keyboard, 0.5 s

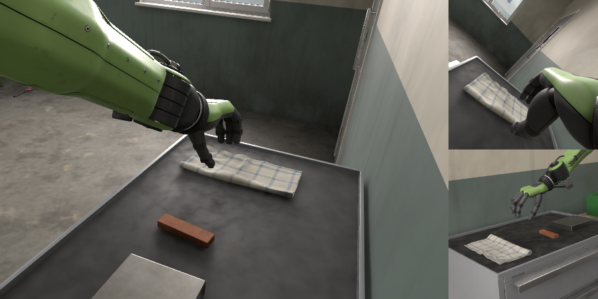R 9 282 551, 29 92 27, 36 -37 86, 47, tips 15 16 125, 21 78 125, 4 78 125, -13 78 122. Camera 391, 4 46 89, 100 -8 0

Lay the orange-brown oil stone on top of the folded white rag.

> a18 f28 s54 k6 q11 j16 z4 thumb 0 -1 0 index 0 3 0 middle 0 3 0 ring 0 3 0
